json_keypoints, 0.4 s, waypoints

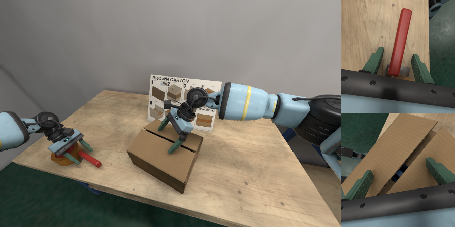R 476 21 943, -25 57 -78, 92 38 -2, 110. L 466 413 823, -21 -46 -86, -91 42 -1, 57. Base. Head 0 41. Camera 193 0 1330, 75 0 -66, 0 -100 0
{"right": {"points": [506.3, -47.2, 1037.4, 416.2, -4.1, 944.4, 536.3, 45.7, 942.1]}, "left": {"points": [490.8, 468.0, 926.3, 431.0, 429.4, 822.2, 501.2, 396.5, 822.9]}, "base": [0.0, 0.0, 0.000], "head": [0.002, 0.723]}

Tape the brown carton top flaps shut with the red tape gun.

{"right": {"points": [516.7, -35.3, 1010.2, 423.1, -12.8, 913.5, 532.1, 58.1, 912.0]}, "left": {"points": [490.6, 466.5, 910.5, 430.8, 427.9, 806.5, 501.0, 395.0, 807.2]}, "base": [0.4, 0.2, 0.000], "head": [0.014, 0.724]}
